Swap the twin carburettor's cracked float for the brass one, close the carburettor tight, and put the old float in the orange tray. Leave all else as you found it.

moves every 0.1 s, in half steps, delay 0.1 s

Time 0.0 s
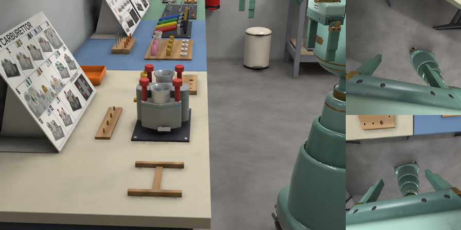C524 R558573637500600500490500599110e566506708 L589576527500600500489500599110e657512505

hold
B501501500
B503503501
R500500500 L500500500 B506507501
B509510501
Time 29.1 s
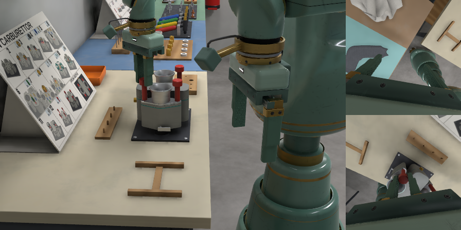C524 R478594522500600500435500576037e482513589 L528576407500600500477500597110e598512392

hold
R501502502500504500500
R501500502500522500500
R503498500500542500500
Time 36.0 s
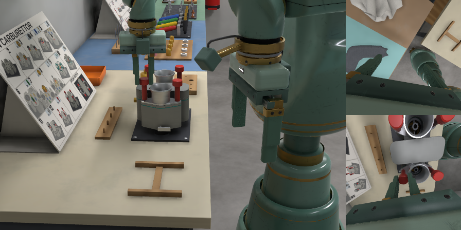C524 R479594522500600500597500526023e481522592 L528576407500600500477500597110e598512392

R502496499500394500500
R500496500500394500500
R500496500500392500500
R500496500500392500500
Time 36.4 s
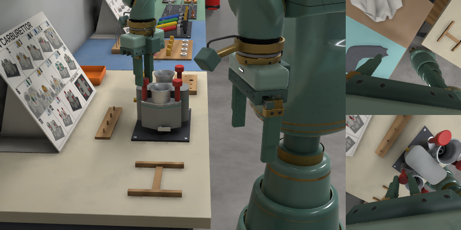C524 R479594522500600500548500588023e481517591 L528576407500600500477500597110e598512392

R500496500500392500500
R500496500500394500500
R501496502500394500500
R501496502500396500500
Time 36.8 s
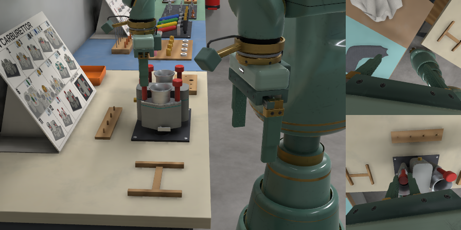C524 R478594522500600500469500595023e482514589 L528576407500600500477500597110e598512392

R501496502500414500500
R501494502500440500500
R501492502500468500500
R501488502
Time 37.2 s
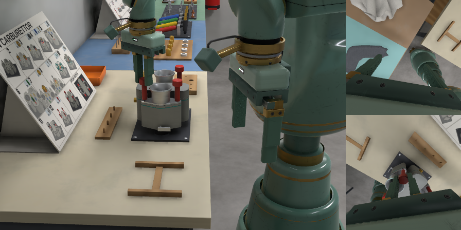C524 R478594522500600500423500564023e482512589 L528576407500600500477500597110e598512392

R501488502500498500500
hold
hold
R501492502500502500514
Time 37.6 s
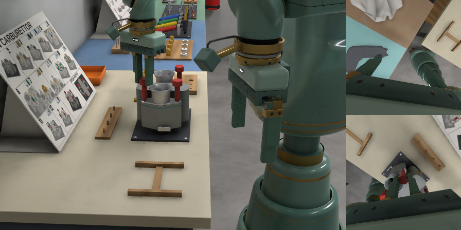C524 R478594522500600500421500561023e482512589 L528576407500600500477500597110e598512392

R501498502500504500513
R501500502500522500500
R500502500500544500500
R500502500500570500500
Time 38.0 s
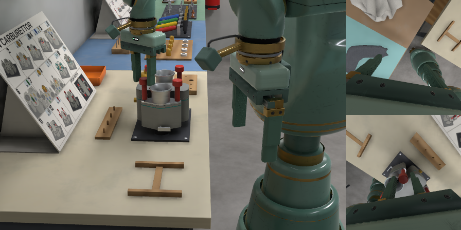C524 R478594522500600500433500574036e482512589 L528576407500600500477500597110e598512392

R500500500500590500500
R501498502500600500500
R501500502500602500500
R502500499500600500500e496526508
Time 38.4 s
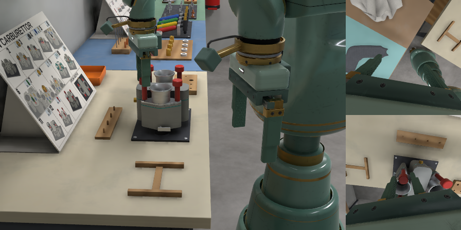C524 R478594522500600500489500599036e482515590 L528576407500600500477500597110e598512392

R500500500500600500500
R501500502500600500500
R500498500500600500500
R503500500500600500500
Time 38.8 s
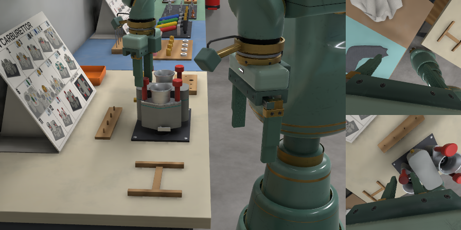C524 R479594522501600500568499574036e481520591 L528576407500600500477500597110e598512392

R501500502498600501500
R501500502500602500500
R500500500500602500500
R500498500500600500500
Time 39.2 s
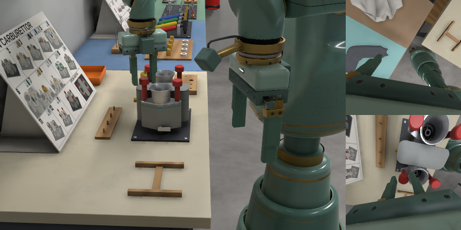C524 R479594522501600500599499516036e481524592 L528576407500600500477500597110e598512392

R502500499500600500500
R502500499501600502500
R501500502500600500500
R500498500500600500500
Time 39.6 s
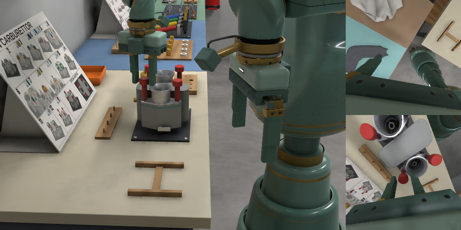C524 R479594521500600500582500443036e481528593 L528576407500600500477500597110e598512392

R500500500500600500500
R503500500501600502500
R503498500500600500500
R503498500500600500500
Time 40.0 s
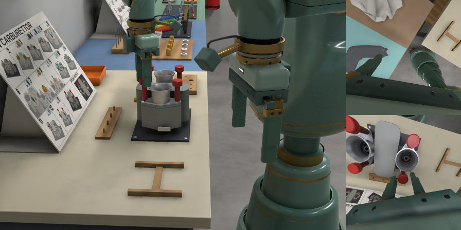C524 R479594521500600500521500402036e481533594 L528576407500600500477500597110e598512392

R501500502500600500500
R501502502500600500500
R500500500500600500500
R500498500500600500500e506532498
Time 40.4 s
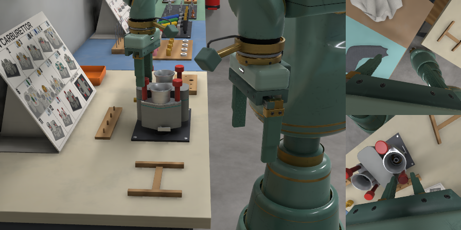C524 R479594521500600500447500415036e482539594 L528576407500600500477500597110e598512392

R500500500500600500500
R500500500500600500500
R500500500502602499500
R501500502502602499500
